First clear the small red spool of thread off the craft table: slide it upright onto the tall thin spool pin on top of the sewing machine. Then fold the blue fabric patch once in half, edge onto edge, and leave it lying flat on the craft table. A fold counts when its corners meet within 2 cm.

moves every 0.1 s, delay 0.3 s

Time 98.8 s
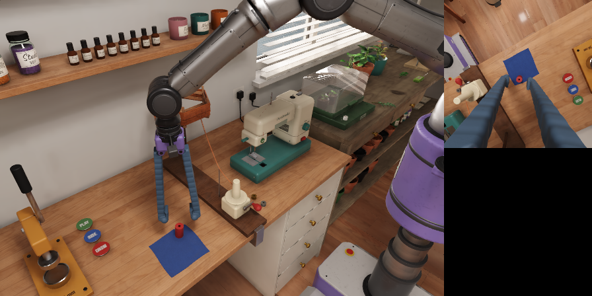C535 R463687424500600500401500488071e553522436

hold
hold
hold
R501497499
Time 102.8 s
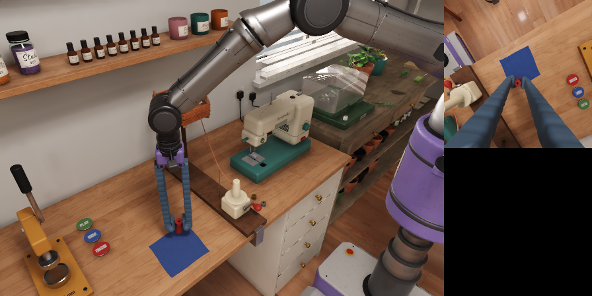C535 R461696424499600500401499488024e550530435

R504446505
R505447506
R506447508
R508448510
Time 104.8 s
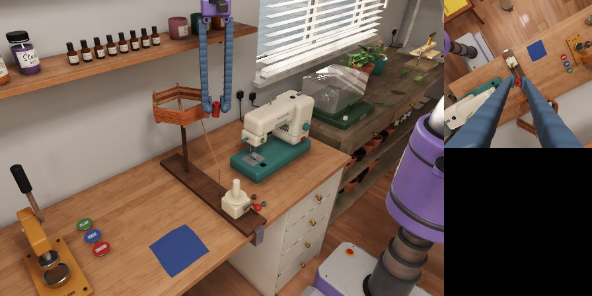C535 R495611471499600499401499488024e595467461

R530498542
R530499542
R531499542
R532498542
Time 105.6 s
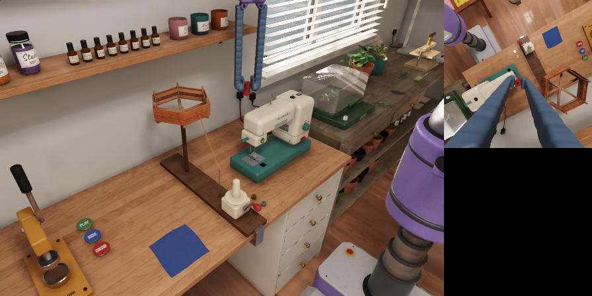C535 R522610508499600499401499488024e613457476

R531503541
R528507537
R524511532
R518513524
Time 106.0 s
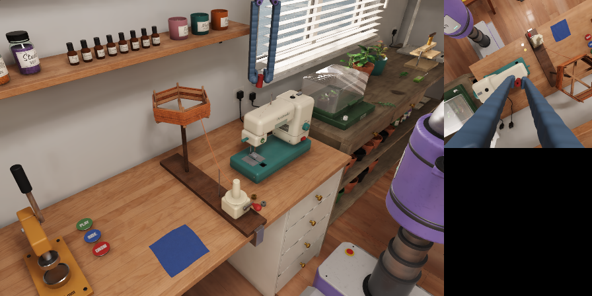C535 R535611527499600499401499488024e620455483

R513511518
R510508513
R508506509
R506504506
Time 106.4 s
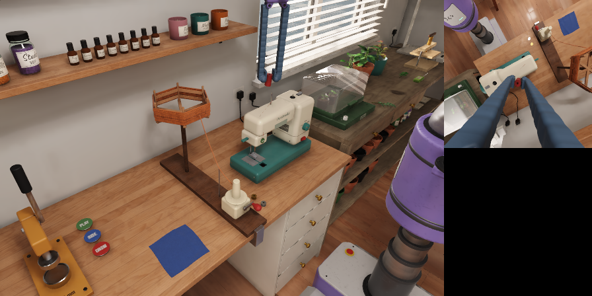C535 R545616540500600499401500488024e624455490

R504502504
R502500502
R501499500
hold
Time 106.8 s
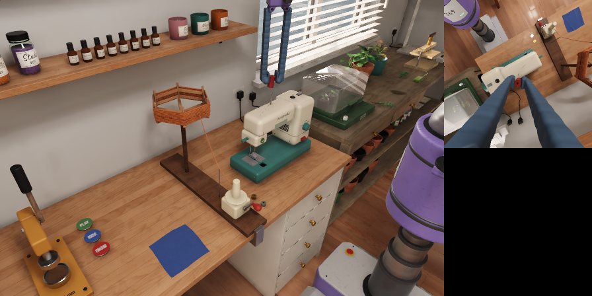C535 R548620544500600500401500488024e623456492

hold
hold
hold
hold
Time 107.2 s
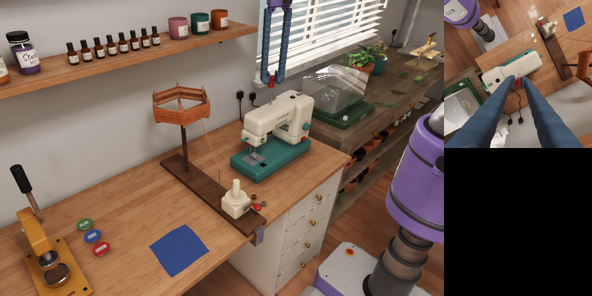C535 R548620544500600500401500488024e623456493

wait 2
R501499498
R501499497
R501499495500500499500
R501499494500500498500
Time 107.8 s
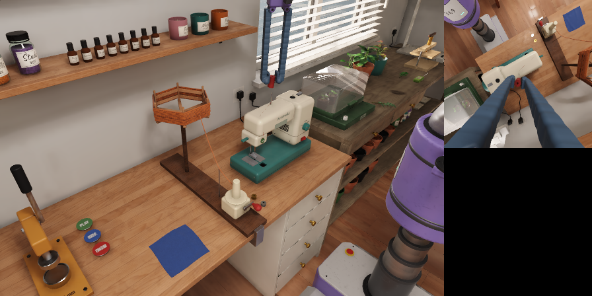C535 R548620544500600500401500488024e623456493

R500500494
R501500494500500498500
R502499494
R501499494501500499500
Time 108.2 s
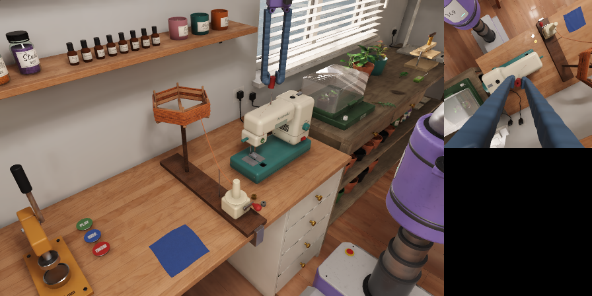C535 R548620542502600500401502488024e623456492

R501499494501500499500
R501499494500500498500
R500500495
R500502496500500499500
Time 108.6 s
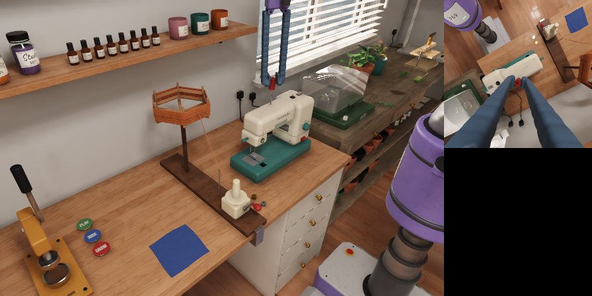C535 R548621540504600501401504488024e622456491

R502503497
R502504498
R501504499
R500504500
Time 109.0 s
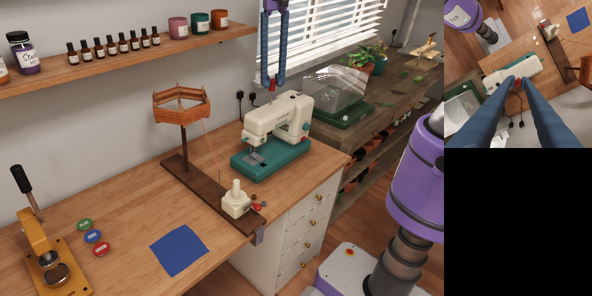C535 R548621538506600501401506488024e620457490

R500504500
R500504500
R500504499
R501503499
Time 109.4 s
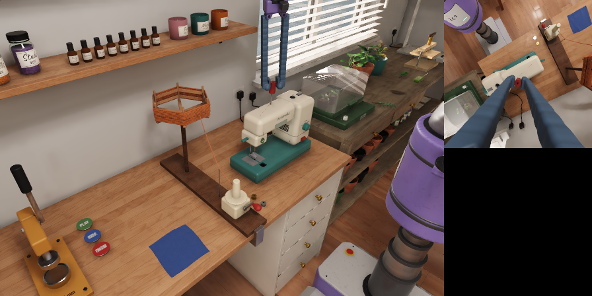C535 R548624538506600501401506488024e619457491

R501503499
R501504499
R501504500
R501504500
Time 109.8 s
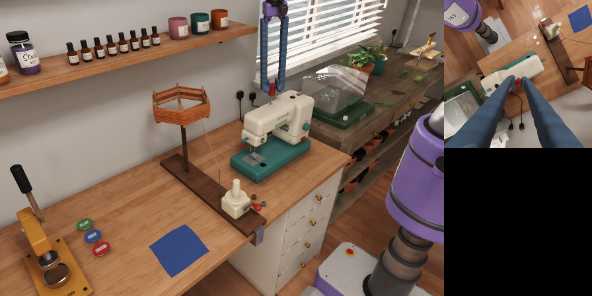C535 R548626538506600501401506488024e618458491

R501504499
R500504499
R500504499
R501504500
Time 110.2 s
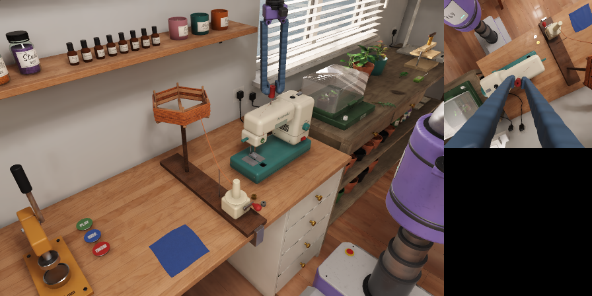C535 R548628538506600501401506488024e617459492

R501504500
R501504499
R500504499
R500504499
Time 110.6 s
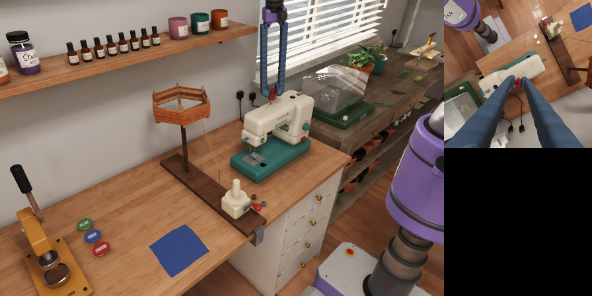C535 R548631538506600501401506488024e616460492

R501503500
R501503500
R501504499
R500504499
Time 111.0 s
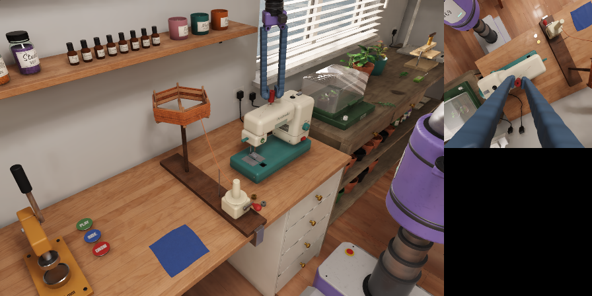C535 R548633538506600501401506488024e615460493

R500504499
R501504499
R501504499
R501504500
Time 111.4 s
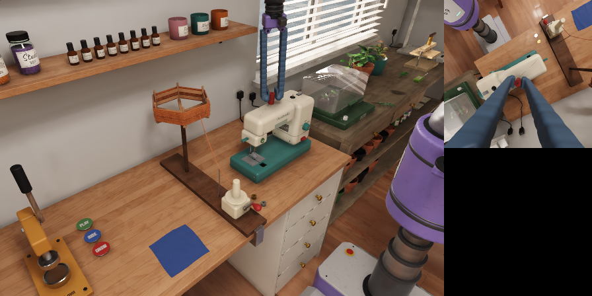C535 R548636538506600501401506488024e614461494

R501498499
hold
hold
hold
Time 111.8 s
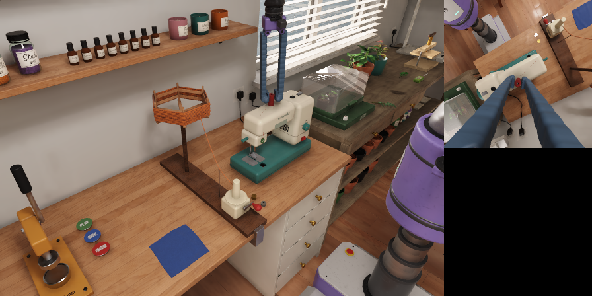C535 R548637538506600501401506488024e613462494

hold
hold
R501498500500500500522
hold
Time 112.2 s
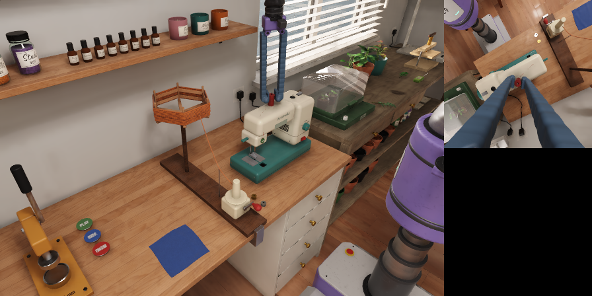C535 R548637537506600501401506488024e613462494

hold
hold
R501497499
R501493499
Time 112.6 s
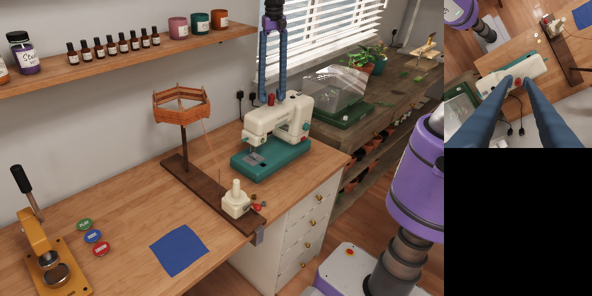C535 R548637538506600501401506488046e613462494

R501485499
R500473500
R499462498
R498454493
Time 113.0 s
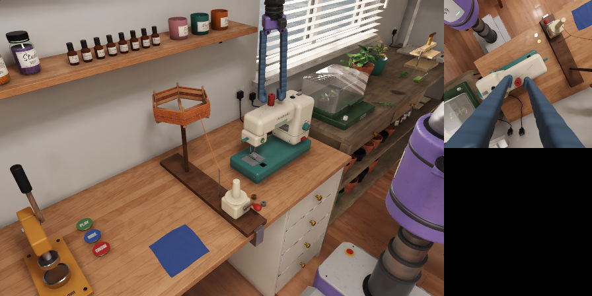C535 R548636538506600501401506488046e614461494

R495455484500498499500
R488465472501494499500
R483478462502490499505
R481489456503487498500
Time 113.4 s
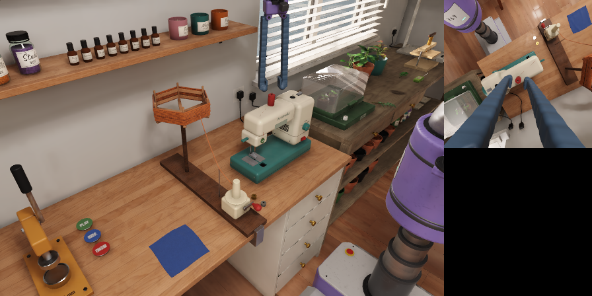C535 R548621536506600501401506488046e620456489

R481495454503484498503
R481499454502483499500
R481499455502483499503
R481499455502483499500
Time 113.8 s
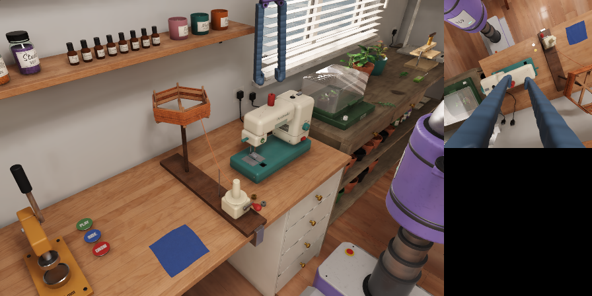C535 R541611522507600506404508475051e621453479

R480499454502483499503
R481499455502483499500
R481499455502483499503
R481501455502483499500
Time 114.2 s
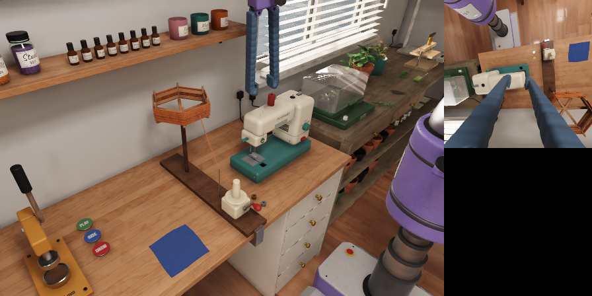C535 R532611502507599514414513451057e617454467

R481503455502483499503
R481504455502483499500
R481506455502483499503
R482509456502483499500
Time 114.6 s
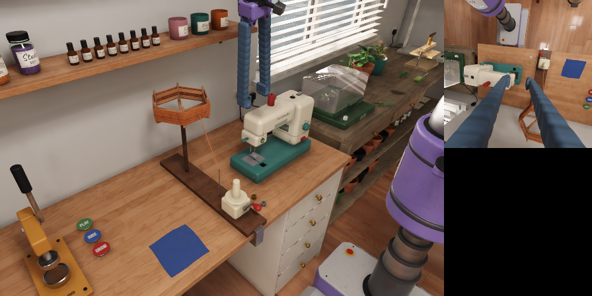C535 R523611482506598521429519432063e612455456

R481510457502483499503
R482513457502483499500
R482515458502483499503
R482517458502483499500
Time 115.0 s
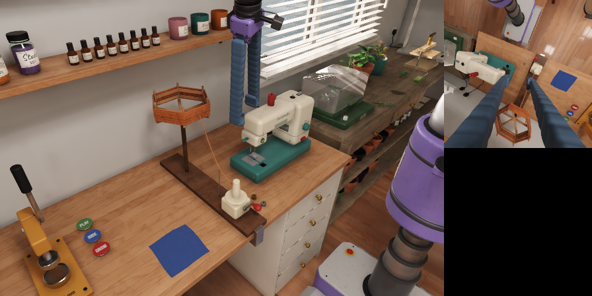C535 R515614463502596527450524417069e606459445

R482519459502482500503
R483523460502482500500
R484524462502483499503
R484526463502483499500
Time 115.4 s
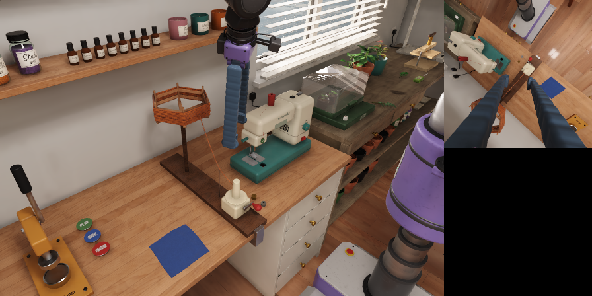C535 R506621445497595532473530408075e599465433

R484529464502483500503
R485530466502483500500
R486531467502482499503
R486534468502482499500
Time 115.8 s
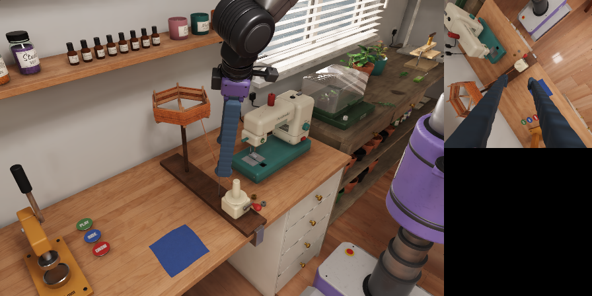C535 R499632428491593535499535406081e593473421

R487534469502483500503
R487534469502483500500
R486535470503482500503
R486537472503482499500
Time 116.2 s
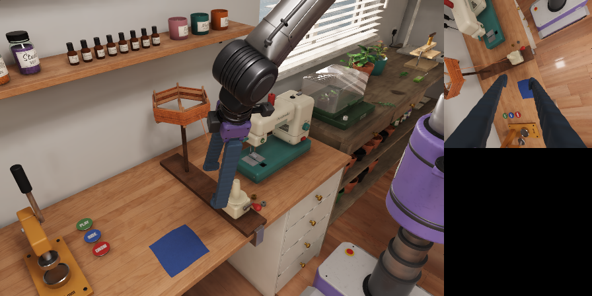C535 R492647413484592536524539411087e587483410

R487539474502483499500
R488541478501487500500
R489544483500491501500
R489547486
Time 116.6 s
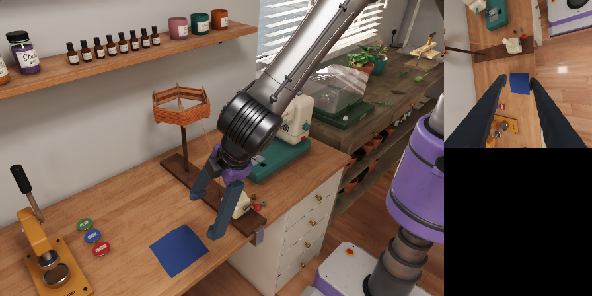C535 R486663400477590536547543423093e581495399

R490549490
R491550495
R492548499
R493543502499499501500
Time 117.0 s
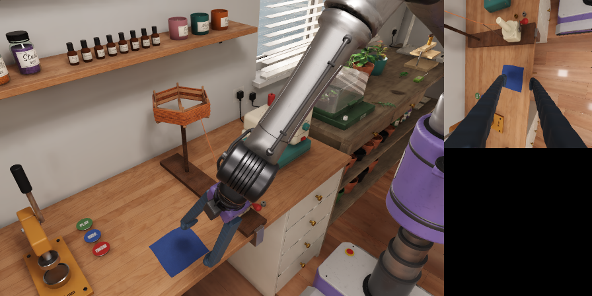C535 R481682392473590535557544431093e574509392

R495535503
R497523503
R499512502
R500504501
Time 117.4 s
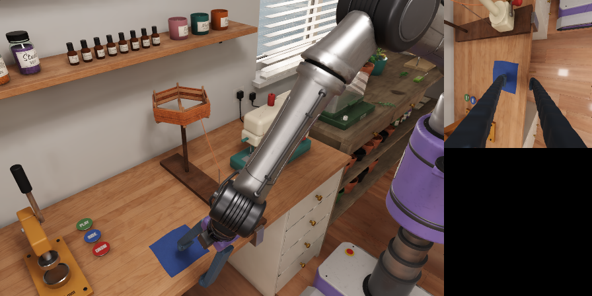C535 R477704391473590535557544431093e567526388

hold
hold
hold
hold
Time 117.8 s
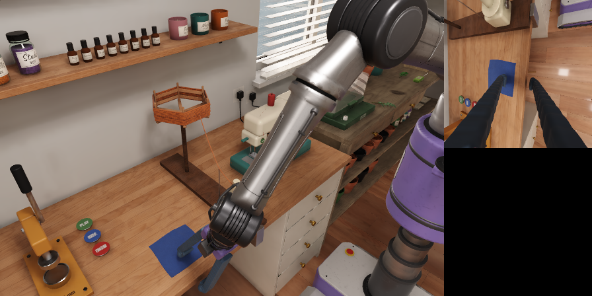C535 R476711392472590534557544431093e565531388

R500500500
R500501501
R500503502
R500504502
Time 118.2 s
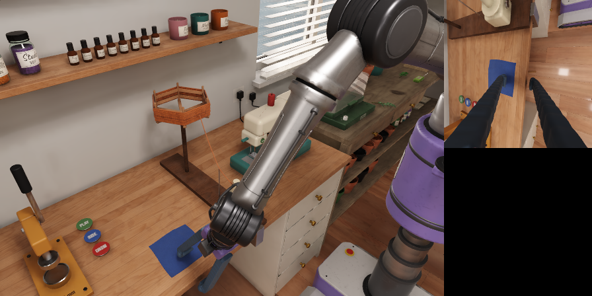C535 R476711392472590534557544431093e565531388

R500504502
R500503502
R500503501
R500504501
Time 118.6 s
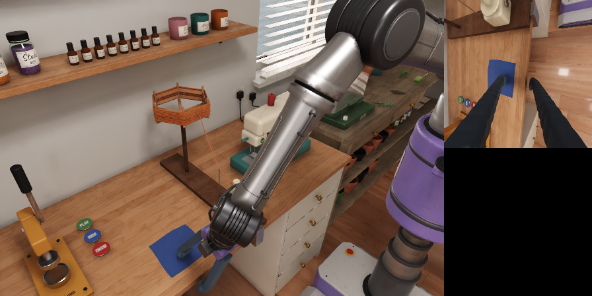C535 R476713393472590534557544431093e564532388

R500504500
R501504500
R501504500
R500498500
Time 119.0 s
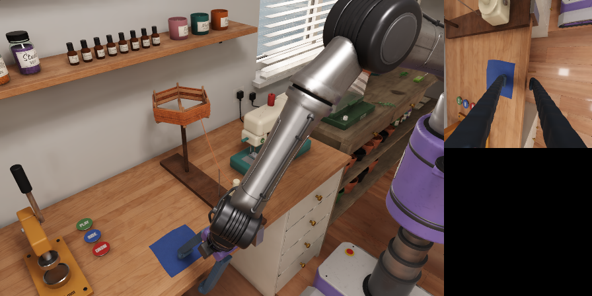C535 R476715393472590534557544431093e563534389

hold
hold
R501499500
hold
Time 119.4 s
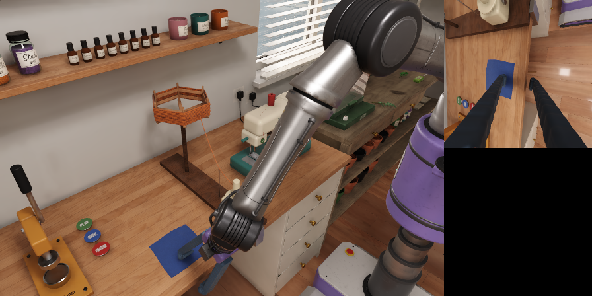C535 R476716393472590534557545431093e563535388

hold
R501500499
R502501498
R505500494
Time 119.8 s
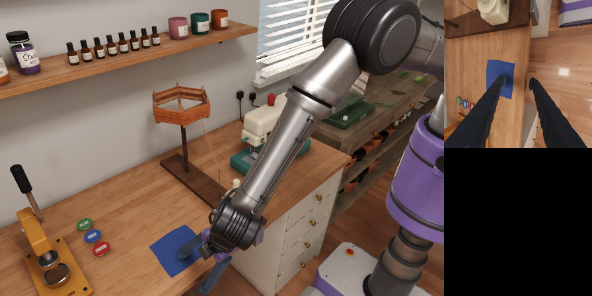C535 R476715393472590534557544431093e563534388

R509500490
R512500486
R514500484
R515500483
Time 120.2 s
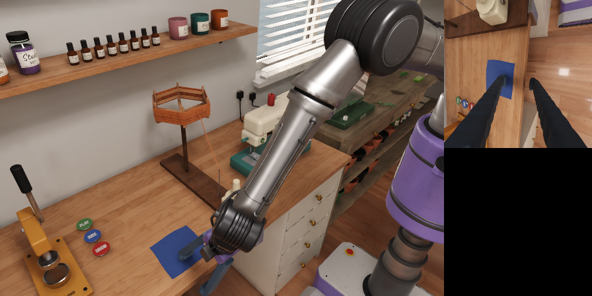C535 R477716392472590534557544431094e564534387

R516500483
R514500484
R511500486
R508500490
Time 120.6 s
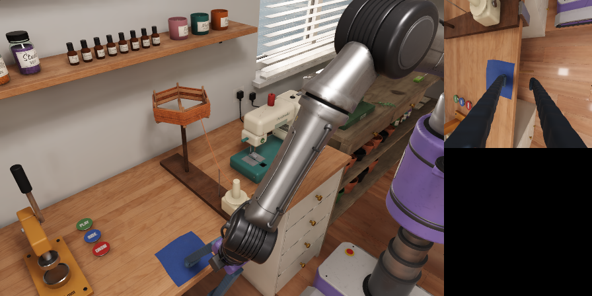C535 R483716385471590534557544431094e567534383

R505499494
R503496498
R501492500
R500493500
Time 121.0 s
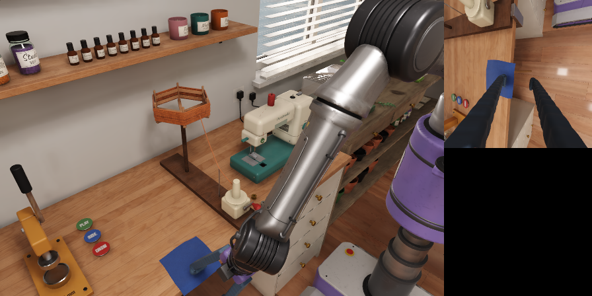C535 R487716380471590534557545431094e570533378

hold
hold
hold
hold
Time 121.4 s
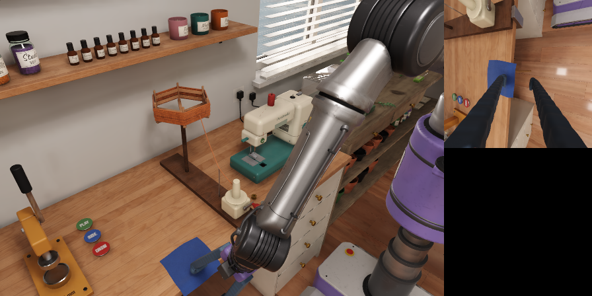C535 R487714379472590534557544431093e570531379

hold
R500498500
R500498502501500501492
R500498505502499502500
R498497507503498503479
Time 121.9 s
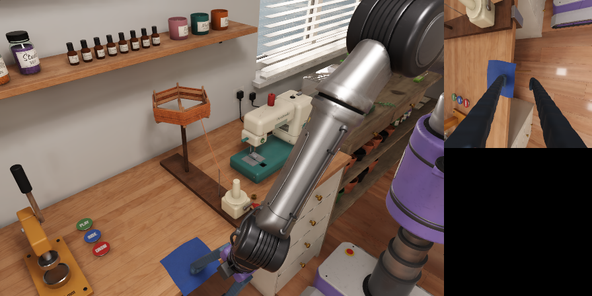C535 R487714379472590534557544431093e570531379

R494496508505498504500
R490496509506498505488
R489497510506498505500
R490497509505498504500
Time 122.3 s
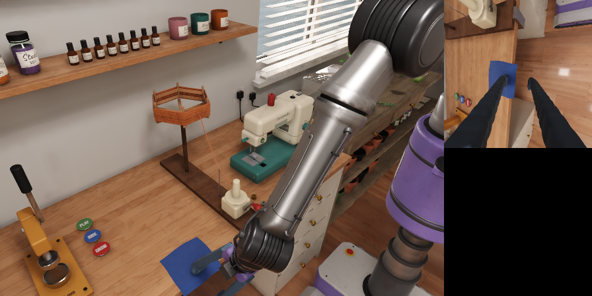C535 R487713381469588535557547433070e571531378

R491498509503499503500
R493500507502500502500
R495500507
R496499504
